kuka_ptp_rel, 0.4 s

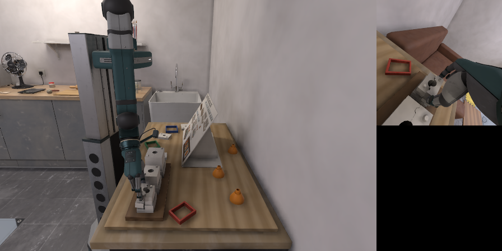R joints 60 80 91 -29 16, 362 -470 95, 17 5 -98, 30 -95 0, 35, tips 16 12 124, 15 79 125, 6 45 63. Torso joints 985. Base. Camera 626 -952 528, -21 91 -36, 97 24 2

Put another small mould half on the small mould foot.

PTP_REL {A1 -0.25, A2 0.59, A3 -0.60, A4 -0.01, A5 0.24}
GRIP(19.8)
